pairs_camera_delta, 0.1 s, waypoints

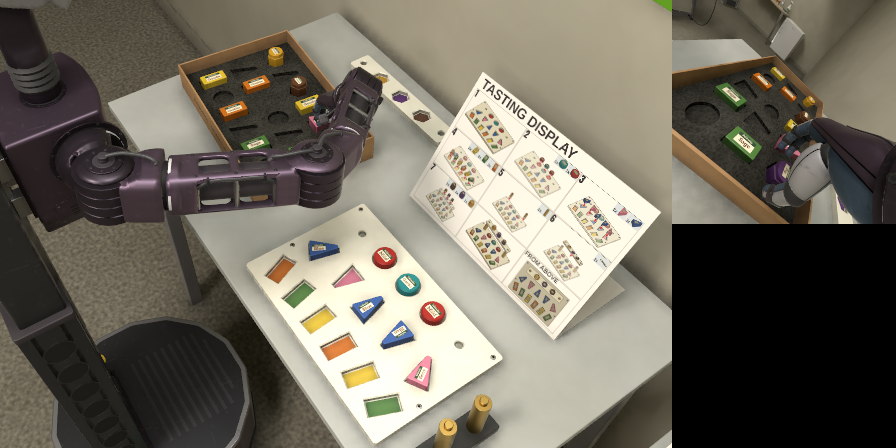R -14 -199 1465, -1 63 78, -49 -68 54, 46, tips 12 10 104, 20 69 105, 5 69 105, -8 34 56, -18 33 50. Base. Camera 1119, 0 -62 -78

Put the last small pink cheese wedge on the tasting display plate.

position x=-16 y=-59 z=+59 rotation rx=+0.2 ry=+1.0 rz=+0.4 grip=+1 thumb thumb_x=+0 thumb_y=+0 thumb_z=+0 middle middle_x=+0 middle_y=+0 middle_z=+0 little little_x=+1 little_y=-1 little_z=-1 | base forward=+0 left=-1 turn_left=-0.1
